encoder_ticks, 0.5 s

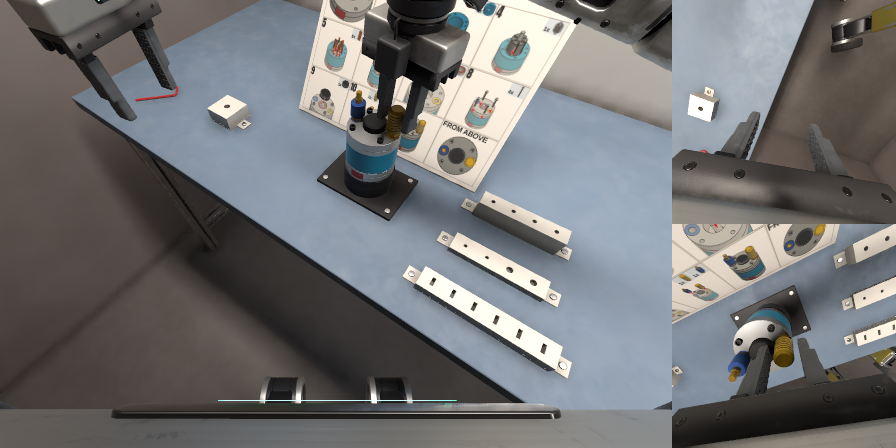R joints 87 26 -78 90 -93 100 110, 468 -86 165, 0 1 -100, -72 -69 0, 35. L joints 103 51 -91 99 -81 98 -67, 450 239 212, 0 0 -100, -90 44 0, 59. Torso joints 380. Base. Head 0 57. Camera 110 0 439, 54 0 -84, 0 -100 0
3033,2339,1163,3074,993,3190,3304,35,3220,2627,1014,3179,1132,3161,1288,59,380,0,0,2048,2048,2700

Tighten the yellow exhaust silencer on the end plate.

3037,2337,1158,3070,997,3190,2902,35,3220,2627,1014,3179,1132,3161,1288,59,380,0,0,2048,2048,2699
